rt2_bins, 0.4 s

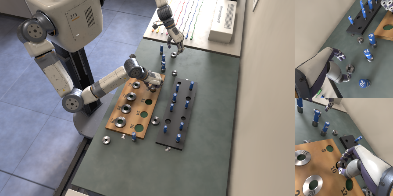R 491 75 49, 0 0 -100, 62 79 0, 24, tips 16 26 124, 24 65 125, 7 66 125, -11 42 56, -22 41 51. L 426 379 62, 0 0 -100, -99 12 0, 58, tips 15 -11 124, 23 -83 125, 6 -84 125, -10 -40 66, -22 -39 60. Camera 921 -539 1009, -35 46 -82, 80 61 0

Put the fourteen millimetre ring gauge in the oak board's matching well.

0 128 128 128 128 128 128 231 128 128 128 128 128 128 128 128 128 128 128 128 128 128 128 128 130 120 128 128 128 101 128 128 128 128 128 128 128 128 128 128 128 128 128 128 128
